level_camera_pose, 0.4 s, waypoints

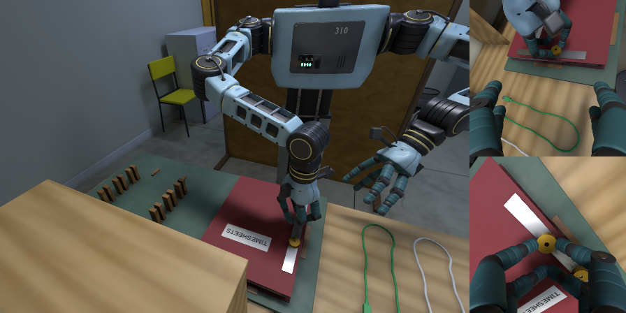R 134 456 378, 0 100 0, 43 0 -90, 17, tips 19 -18 129, 19 16 129, -19 4 125, -19 -5 125. L 283 380 380, -64 74 -21, 12 37 92, 112, tips 18 66 131, 19 -66 131, -19 -67 131, -19 66 131. Base. Camera 519, -3 57 82, 100 5 0
R534614344500600500543500410017t500500500i500500500m500500500r500500500 L571595345436574479512537592112t500500500i500500500m500500500r500500500 B500500500

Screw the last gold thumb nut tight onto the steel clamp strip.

R533615345500600500543500410003t500525488i500462473m500477484r500524484
